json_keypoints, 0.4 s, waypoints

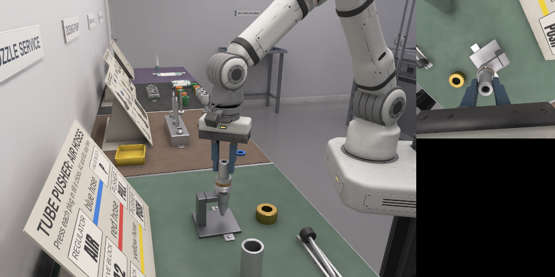R 488 316 159, 1 0 -100, 99 -13 1, 27. Base. Camera 425 1010 508, 13 -92 -37, -99 -14 0
{"arm": {"points": [486.9, 316.0, 279.5, 464.6, 319.4, 159.4, 510.8, 313.4, 159.6]}, "base": [0.0, 0.0, 0.000]}

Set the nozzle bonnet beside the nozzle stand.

{"arm": {"points": [484.0, 297.3, 313.6, 474.5, 298.8, 193.6, 494.3, 296.1, 193.7]}, "base": [-0.4, 0.0, 0.000]}
